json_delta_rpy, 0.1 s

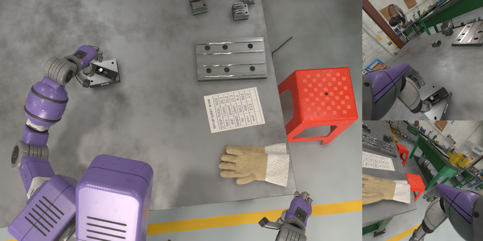R 499 -309 135, 0 0 -100, 100 0 0, 96, tips 15 -12 123, 21 106 124, 4 106 125, -13 107 122. L 475 512 149, 3 0 -100, -96 -28 -2, 43, tips 16 -18 124, 21 -76 126, 4 -76 126, -13 -76 122. Camera 280 -61 1371, 18 16 -97, 62 -78 -2

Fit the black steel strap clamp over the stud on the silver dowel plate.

{"done": true}
